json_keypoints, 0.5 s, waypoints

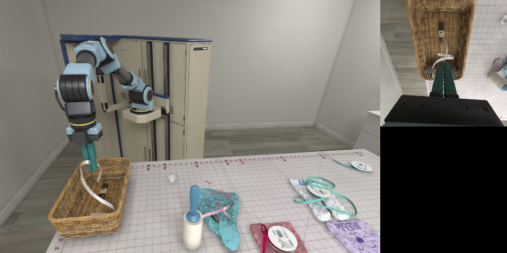R 541 -661 1103, 1 -1 -100, 77 64 0, 2. Camera 1071 -896 1482, -52 74 -42, 81 59 3
{"arm": {"points": [539.9, -660.1, 1223.4, 532.4, -668.0, 1103.4, 549.0, -654.2, 1103.4]}}

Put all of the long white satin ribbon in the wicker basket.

{"arm": {"points": [535.2, -663.4, 1134.0, 527.2, -672.1, 1014.0, 545.1, -657.1, 1014.0]}}
